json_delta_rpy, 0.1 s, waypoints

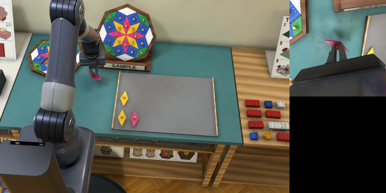R 507 -48 76, -1 0 -100, 17 -99 0, 11. Base. Camera -560 -291 1296, 61 0 -79, 5 -100 4

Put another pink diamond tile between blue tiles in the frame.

{"arm": {"position": {"x": 68.6, "y": 80.0, "z": -1.6}, "rotation": {"roll": 0.2, "pitch": -0.1, "yaw": 15.4}, "grip": 0.00}, "base": {"forward": 0.1, "left": 0.0, "turn_left": 0.0}}
